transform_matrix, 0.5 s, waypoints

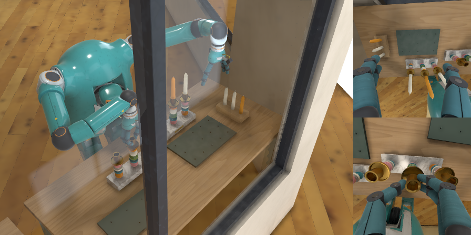R 362 -60 205, 0 -1 -100, 23 -97 1, 21, tips 0 -20 145, 12 18 147, -12 19 147. L 445 367 394, 0 0 -100, 0 -100 0, 126, tips 0 75 145, 12 -74 147, -12 -74 147. Base. Camera 1395 -741 1432, -55 50 -67, 67 74 1
right matrix: 0.974 0.225 0.004 0.362 0.225 -0.974 -0.009 -0.060 0.002 0.010 -1.000 0.205; gripper: 0.021; thumb: 0.000 -0.020 0.145; index: 0.012 0.018 0.147; middle: -0.012 0.019 0.147
left matrix: 1.000 0.000 -0.001 0.445 0.000 -1.000 -0.002 0.367 -0.001 0.002 -1.000 0.394; gripper: 0.126; thumb: 0.000 0.075 0.145; index: 0.012 -0.074 0.147; middle: -0.012 -0.074 0.147
base: 0.000 0.000 0.000

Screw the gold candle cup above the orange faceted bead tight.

right matrix: 0.974 0.227 0.003 0.362 0.227 -0.974 -0.008 -0.060 0.002 0.008 -1.000 0.205; gripper: 0.033; thumb: 0.000 -0.026 0.145; index: 0.012 0.026 0.147; middle: -0.012 0.025 0.147
